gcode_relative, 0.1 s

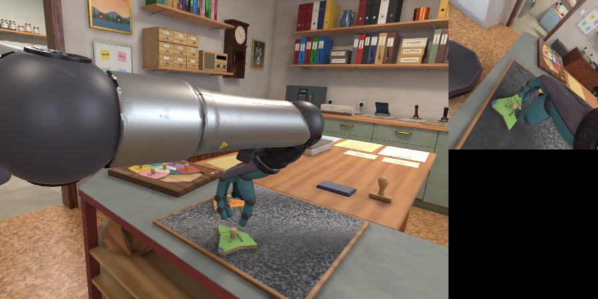R 437 -308 65, 0 1 -100, 18 98 1, 28, tips 15 25 124, 24 68 126, 6 68 126, -10 41 66, -21 39 60. Camera -14 -565 330, 82 53 -24, 55 -83 5

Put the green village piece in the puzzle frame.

G91 G1 X-0.1 Y0.4 Z-3.2 A0.0 B0.0 C0.0 S27.5
